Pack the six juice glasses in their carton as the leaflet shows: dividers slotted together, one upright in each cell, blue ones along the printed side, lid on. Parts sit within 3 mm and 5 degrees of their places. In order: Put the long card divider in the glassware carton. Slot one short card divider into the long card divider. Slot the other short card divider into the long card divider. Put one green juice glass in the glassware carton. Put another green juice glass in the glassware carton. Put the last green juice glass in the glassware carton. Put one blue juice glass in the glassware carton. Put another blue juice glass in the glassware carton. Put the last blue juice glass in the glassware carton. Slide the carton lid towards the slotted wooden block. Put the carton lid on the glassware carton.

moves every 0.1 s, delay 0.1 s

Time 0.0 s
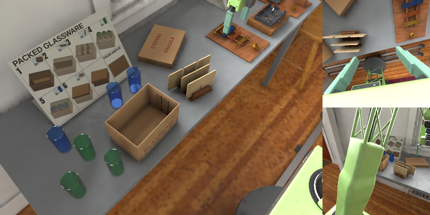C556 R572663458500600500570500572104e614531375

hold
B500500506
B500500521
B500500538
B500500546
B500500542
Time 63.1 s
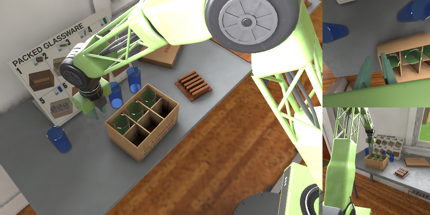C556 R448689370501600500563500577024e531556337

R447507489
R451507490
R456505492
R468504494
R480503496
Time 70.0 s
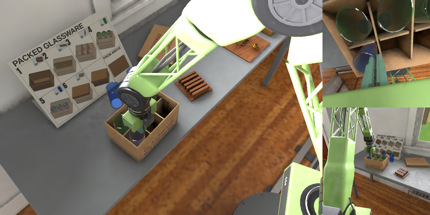C556 R484702362500600500563500577005e547545336

R500501500500500500514
R499501500500500500506
R500501500
hold
hold
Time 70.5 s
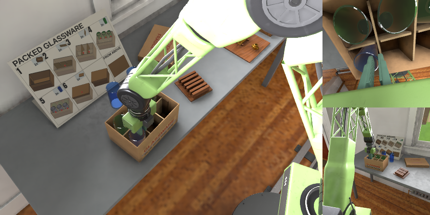C556 R484704362500600500563500577012e546546336

hold
R500493500
R500485500
R499473502
R497466506500500500512
R492469517
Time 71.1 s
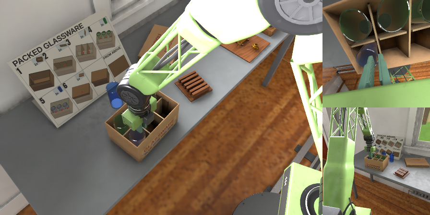C556 R484697362500600500563500577012e550543335

R486481529
R480495540
R477502546
R475506549
R475507549
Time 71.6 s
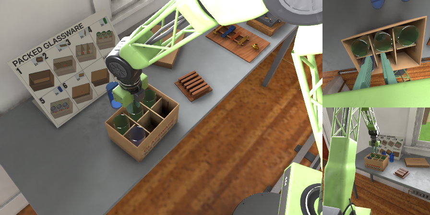C556 R476689379500600500563500577024e550545342

R476506549
R476507550
R477506546
R479505540
R485504529
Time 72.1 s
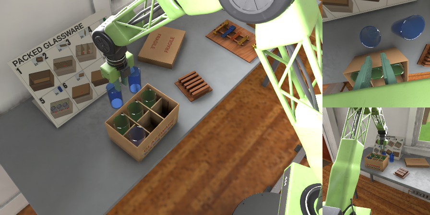C556 R463692405500600500563500577024e540557357

R491502518
R496500509
hold
hold
hold
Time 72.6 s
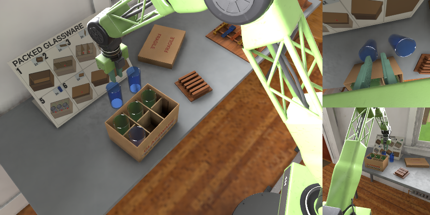C556 R458693414500600500563500577024e537562363

hold
R500506500
R501512499500500499500
R501520499
R501523499
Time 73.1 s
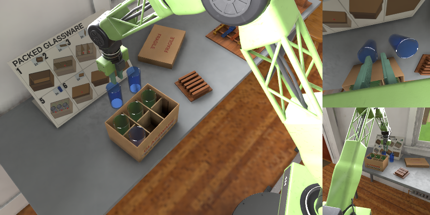C556 R458696414500600500563500577024e536563363

R501520500
R500513500500500500476
R500507500
hold
R500501500
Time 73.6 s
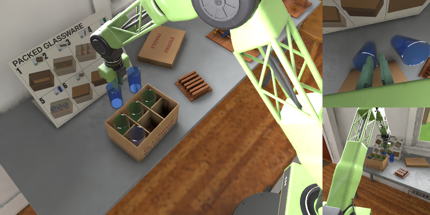C556 R459704413501600500563500577017e533566365

hold
hold
R500499500
R500495500
R500488500
R500477500
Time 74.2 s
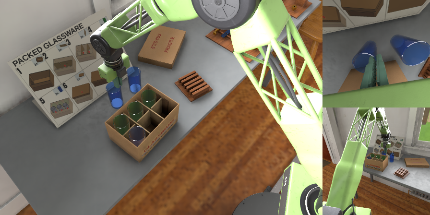C556 R459704413501600500563500577005e533566365

R500467500
R500462500
R500463500
R500473501
R500483500
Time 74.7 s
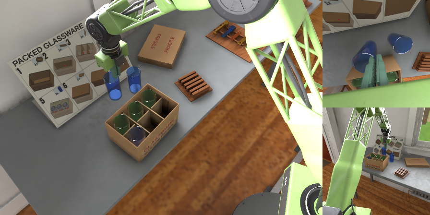C556 R459689413501600500563499577005e539560361

R500493500
hold
hold
hold
R500494500
R501486498
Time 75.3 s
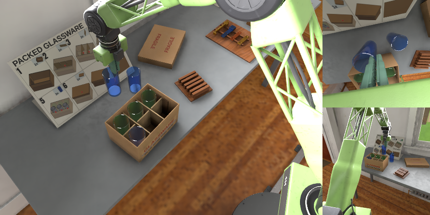C556 R459683413501600500563499577005e540558360

R507475492
R515468485
R525470476
R532479468
R537489463
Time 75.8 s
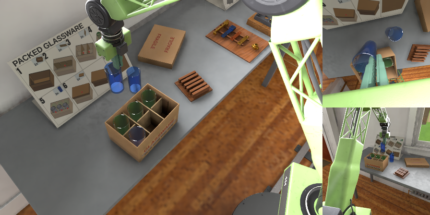C556 R463672409500600500563499577005e549550354

R539495462
R539500462499500500500
R538501462
R536502464
R531502468
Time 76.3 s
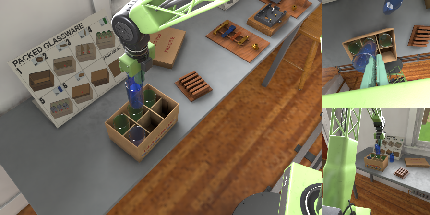C556 R483669389500600500563500577005e565537340

R523501477
R514500486
R506501494
R501500498500500500500
R500500500
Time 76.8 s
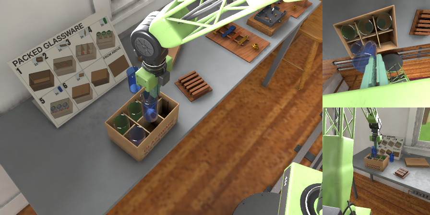C556 R496670376500600500563500577005e573532334

hold
hold
hold
R500504500
R500511500
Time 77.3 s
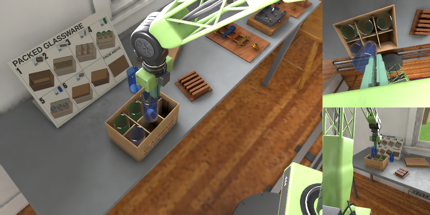C556 R496670376500600500563500577005e573532333

R499523500
R500532500
R500540500
R500542500
R499541500
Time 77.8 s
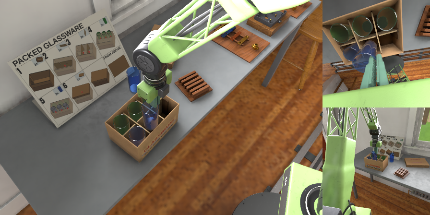C556 R496686376500600500563500577005e565536338

R500537500
R501527500
R501519500
R500512499
R500509500
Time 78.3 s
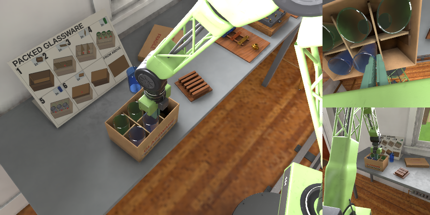C556 R496702376500600500563500577005e554543344

R500504500
R500501500500500500514
R500501500500500500506
hold
hold
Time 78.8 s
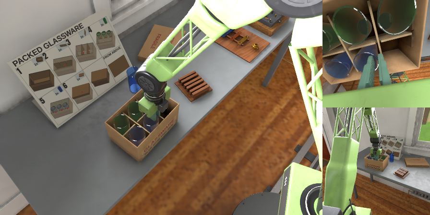C556 R495704376500600500563500577012e552544345

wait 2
R500494500
R500486500
R499474501
R497467505
R492470514
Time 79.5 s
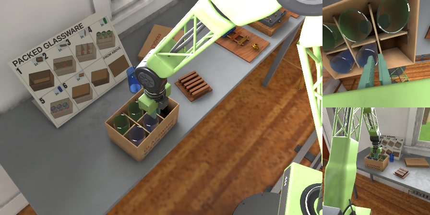C556 R496699376500600500563500577012e556542343

R486479525500500500512
R479493536
R475501543
R473506546
R473507546
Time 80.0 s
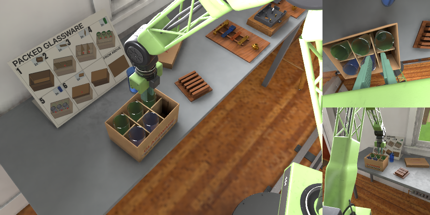C556 R489688389500600500563500577024e556543348

R474507546
R474507546
R476505543
R478505537
R484504527
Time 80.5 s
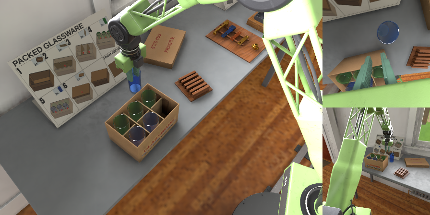C556 R474692414500600500563500577024e546556363

R490503517
R496501507
hold
R500499500
hold
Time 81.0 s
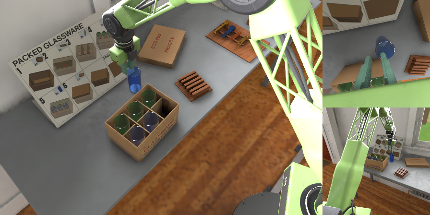C556 R469693424500600500563500577024e542560368

hold
hold
R500505500
R500512500
R500520500
R501523500
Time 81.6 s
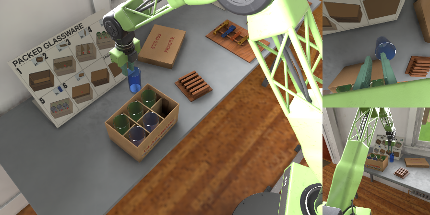C556 R468696424500600500563500577024e542561369

R500520500
R500514500500500500476
R500507500
hold
hold
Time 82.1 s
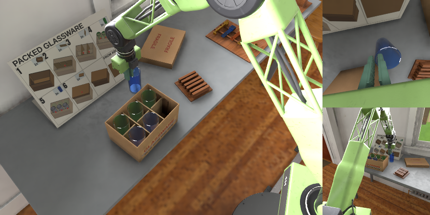C556 R469704424500600500563500577005e539565371

hold
hold
hold
R500495500
R500489500
R500477500
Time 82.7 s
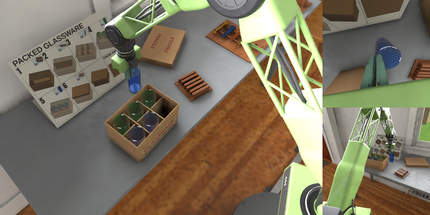C556 R469703424500600500563500577005e539565371

R500467500
R501461499
R500464500
R499473500
R500484500
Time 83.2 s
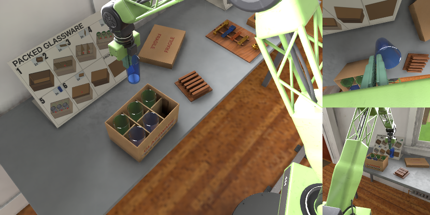C556 R469686424500600500563500577005e545558367

R500492500
hold
hold
hold
R500494500
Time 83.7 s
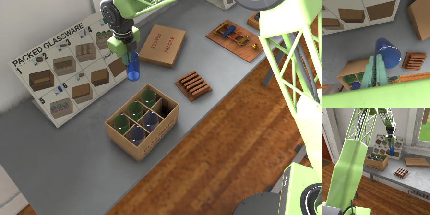C556 R469683424500600500563500577005e546557366

R502486498
R507475491
R512469483
R520471472
R528479464
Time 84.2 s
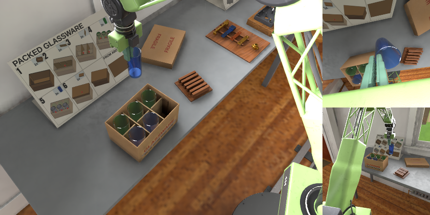C556 R472672419500600500563500577005e551551361

R532488459
R533495457
R532500456
R532502456
R531503460
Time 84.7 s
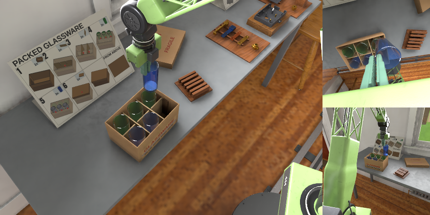C556 R489669396499600501563500577005e566538346

R527502464
R519501474
R512500484
R505500493
hold
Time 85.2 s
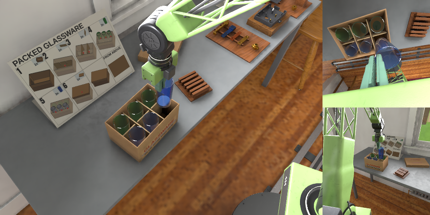C556 R500670382500600500563500577005e575532336

R500500500
hold
hold
hold
R500504501
R500511501
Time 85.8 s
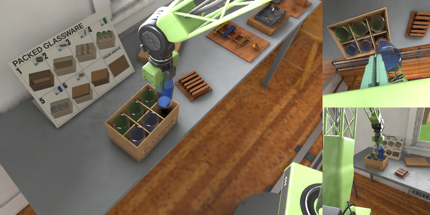C556 R500670382500600500563500577005e575531336

R500523500
R500533500
R500540500
R500542500
R501541500
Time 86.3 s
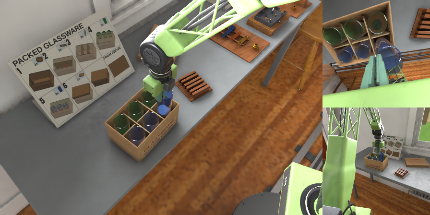C556 R500686382500600500563500577005e567536341

R500537500
R500528500
R500519500
R501512500
R500509500
